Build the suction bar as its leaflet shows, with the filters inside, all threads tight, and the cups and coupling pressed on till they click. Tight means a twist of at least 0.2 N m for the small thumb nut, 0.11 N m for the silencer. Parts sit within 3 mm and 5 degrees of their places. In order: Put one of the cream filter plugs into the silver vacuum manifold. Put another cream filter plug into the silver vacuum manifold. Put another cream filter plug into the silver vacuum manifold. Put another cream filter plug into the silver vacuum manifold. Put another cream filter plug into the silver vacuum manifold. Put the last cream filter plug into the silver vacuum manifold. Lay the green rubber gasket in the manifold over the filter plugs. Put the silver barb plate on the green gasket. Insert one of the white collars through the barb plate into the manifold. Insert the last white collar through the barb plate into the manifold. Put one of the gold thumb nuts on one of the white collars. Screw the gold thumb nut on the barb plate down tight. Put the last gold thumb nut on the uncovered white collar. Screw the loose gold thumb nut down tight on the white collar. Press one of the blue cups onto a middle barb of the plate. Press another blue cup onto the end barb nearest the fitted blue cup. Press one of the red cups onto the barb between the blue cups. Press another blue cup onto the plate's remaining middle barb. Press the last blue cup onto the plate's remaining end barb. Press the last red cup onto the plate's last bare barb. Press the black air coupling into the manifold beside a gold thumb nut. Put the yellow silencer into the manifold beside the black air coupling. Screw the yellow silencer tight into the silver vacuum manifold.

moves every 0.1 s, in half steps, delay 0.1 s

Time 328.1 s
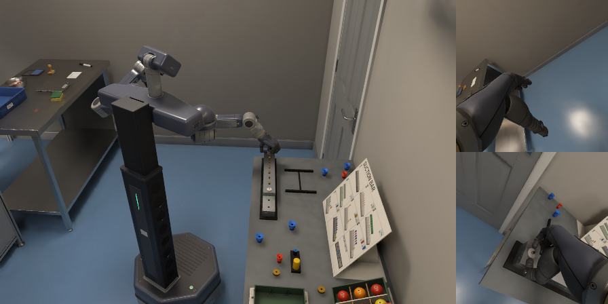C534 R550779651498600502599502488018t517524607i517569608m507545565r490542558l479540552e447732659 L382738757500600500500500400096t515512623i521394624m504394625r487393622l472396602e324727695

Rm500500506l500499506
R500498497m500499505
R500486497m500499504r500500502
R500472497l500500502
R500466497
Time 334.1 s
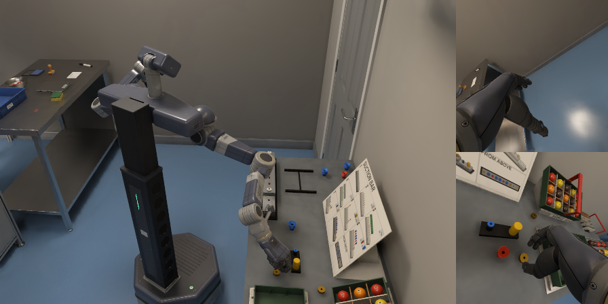C534 R540781470500600501582500442037t515521624i523573625m506573625r490540566l479539560e531729557 L382738757500600500500500400096t515512623i521394624m504394625r487393622l472396602e324727695

hold
hold
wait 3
R497498500
hold
hold
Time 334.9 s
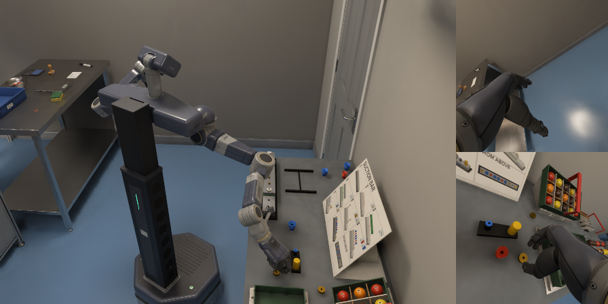C534 R540780471500600500582500442037t515521624i523573625m506573625r490540566l479539560e531729557 L382738757500600500500500400096t515512623i521394624m504394625r487393622l472396602e324727695

hold
R497512500
R496526501
R496534501
R497534500
R499526498
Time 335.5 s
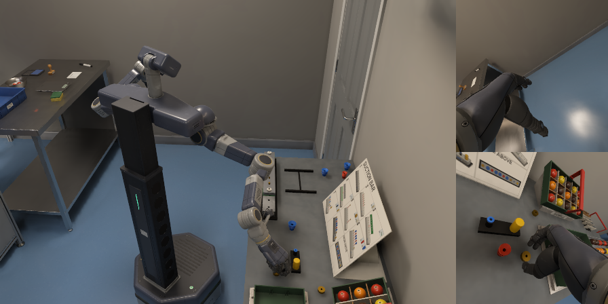C534 R540786471500600500581500442037t515521624i523573625m506573625r490540566l479539560e530732558 L382738757500600500500500400096t515512623i521394624m504394625r487393622l472396602e324727695

R497518500
hold
R500502500
hold
hold
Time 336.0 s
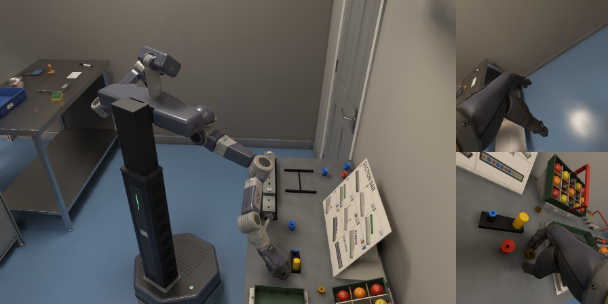C534 R540789471500600500581500442037t515521624i523573625m506573625r490540566l479539560e529733558 L382738757500600500500500400096t515512623i521394624m504394625r487393622l472396602e324727695

Rt500504500i500496500m500496500
Rt500512500i500488500m500488500
Rt500512500m500488500
Rt500506500i500494500m500495500
Rt500504498i500499499m500499498r500500499l500500499
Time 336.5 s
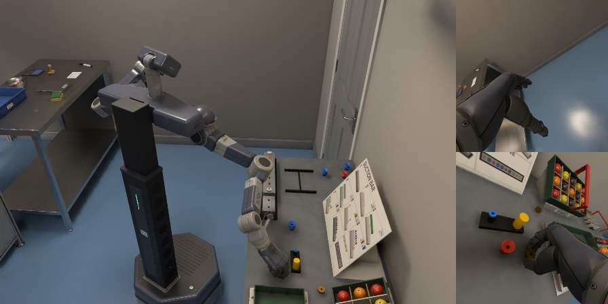C534 R540789471500600500581500442020t515529625i524563626m506564626r490540566l479539560e529733558 L382738757500600500500500400096t515512623i521394624m504394625r487393622l472396602e324727695

Rt500510496i499498498m500496497r500500497l500500498
R497498500t501514495i499495498m500494497l500500497
R497488500t501512497r500500497l501500497
R499474498r500500497
R499462498l501501497e508478501
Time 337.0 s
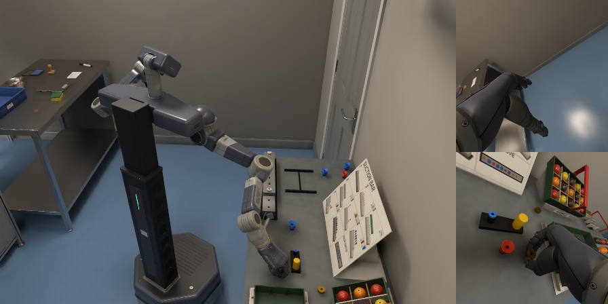C534 R540787471501600500581500442018t516531624i523563625m506565625r490540562l479539556e530732558 L382738757500600500500500400096t515512623i521394624m504394625r487393622l472396602e324727695

R500454500r500500497e510474499
R500456500l500500498e507478499
R497466500r499500497l500500498
R499482498
hold
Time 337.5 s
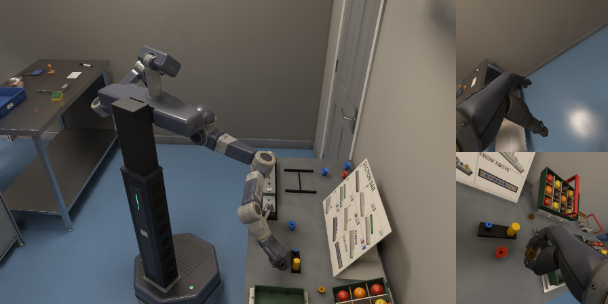C534 R540777471500600500581500442018t516531624i523563625m506565625r490540558l479540553e531728557 L382738757500600500500500400096t515512623i521394624m504394625r487393622l472396602e324727695

Rt500511497r500501498l500501499
hold
R497498500
R497490500r500502499l500501499e500492500 L499492498e500492500
R499478498e501478502 L499478498e500478500
R499464498e501464502 L497464500e500464500
R499452498e501456502 L497454500e500456503
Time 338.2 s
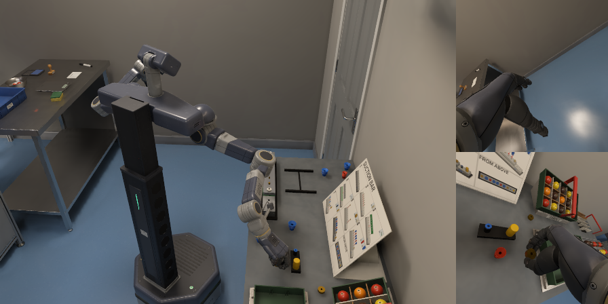C534 R540774471500600500581500442018t515531624i523563625m506565625r490543556l478541551e531723557 L382734757500600500500500400096t515512623i521394624m504394625r487393622l472396602e324722695

R497448500e501456502 L499450498e501454504
R497456500e501460502 L499456498e501458502
R499458498e500460500 L497458500e501460502
R499460498e500462500 L497460500e500462500
R499462498e500462500 L497462500e500462500
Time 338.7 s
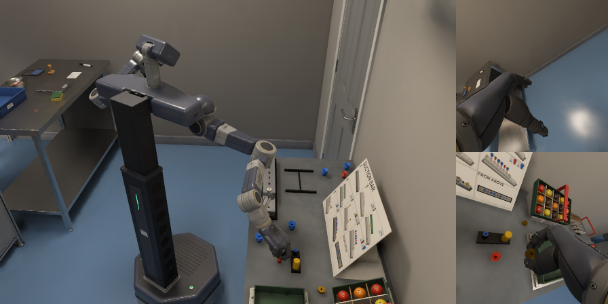C534 R540761471500600500581500442018t515531624i523563625m506565625r490543556l478542551e532711557 L382722757500600500500500400096t515512623i521394624m504394625r487393622l472396602e324710696

R499466498e501464502 L499466498e500464500
R499466498e501466502 L499468498e500468500
R498468501e500468503 L497468500e500468500
R498468501e500468503 L498468501e502466499
R499474498e498468501 L498474501e499468496
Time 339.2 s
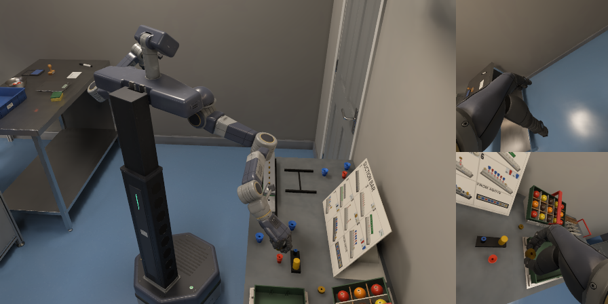C534 R540752471500600500581500442018t515531624i523563625m506565625r490543556l478542551e532702557 L382712757500600500500500400096t515512623i521394624m504394625r487393622l472396602e324701696

R499484498e498478501 L499486498e499482496
R497496500
hold
hold
hold
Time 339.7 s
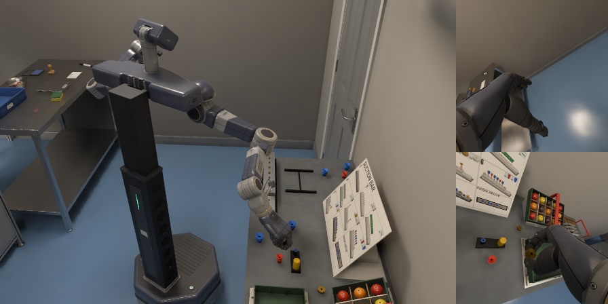C534 R540750471500600500581500442018t515531624i523563625m506565625r490543556l478542551e531699557 L382710757500600500500500400096t515512623i521394624m504394625r487393622l472396602e324699695

R504498520
R511498546
R519498574
R525498592e530510591
R529498600e526506602
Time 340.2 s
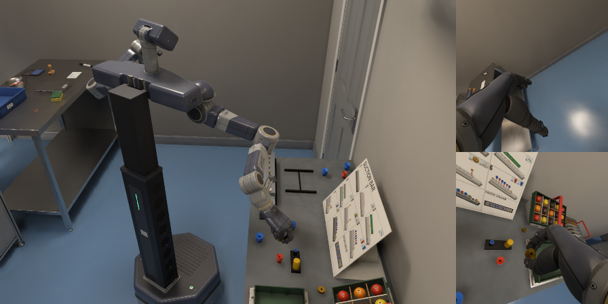C534 R543749483501600500581499442018t515531624i523563625m506565625r490543556l478542551e537702572 L382710757500600500500500400096t515512623i521394624m504394625r487393622l472396602e324699695

R529500602501502502500e517508605
R526500602e507512608
R526500602e499508608
R528500601e492502609
R528502601e483502608
